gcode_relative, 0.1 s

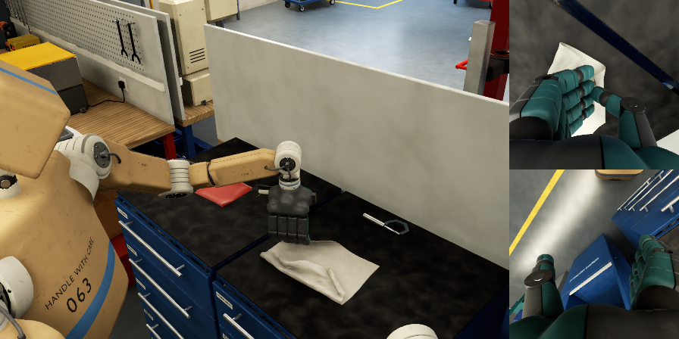R 660 -242 179, 0 0 -100, 0 100 0, 156, tips 0 -96 181, 43 93 184, 14 93 184, -14 93 184, -43 93 184. L 481 512 52, 1 0 -100, 20 98 0, 0, tips 0 6 175, 43 -11 182, 14 -11 182, -14 -11 182, -43 -11 182. Camera 522 -673 1001, -10 85 -52, 99 7 -7

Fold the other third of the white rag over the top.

T2 G91 G1 X-4.7 Y-6.2 Z0.0 A0.0 B-0.1 C-3.7 S0.5
